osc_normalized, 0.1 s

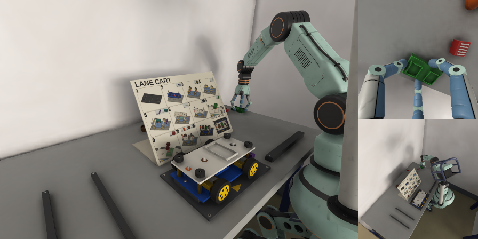R 467 -284 22, 0 0 -100, 100 -4 0, 52, tips 0 -35 147, 30 16 147, -29 16 148. Base. Camera -94 687 360, 71 -60 -37, -64 -77 0

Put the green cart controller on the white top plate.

[-0.016, 0.016, 0.029, 0.000, 0.000, 0.000, 0.48, 0.000, 0.000, 0.000, 0.000, 0.000, 0.000, 0.000, 0.000, 0.000, 0.000, 0.000, 0.000]
